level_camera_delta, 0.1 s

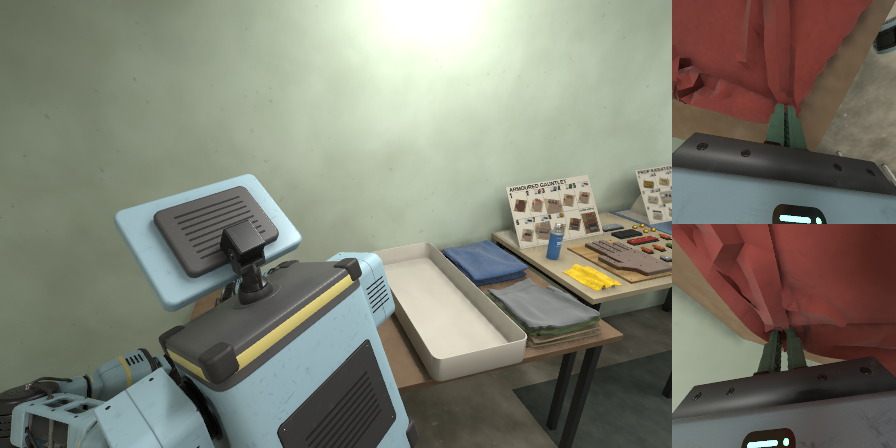R -590 880 1157, -53 73 43, 3 52 -85, 10. L -507 877 692, -2 99 15, 18 15 -97, 3. Base. Camera 906, -4 40 92, 100 9 0

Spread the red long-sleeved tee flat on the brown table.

R500500500500500500509 L500500500500500500498 B500500500
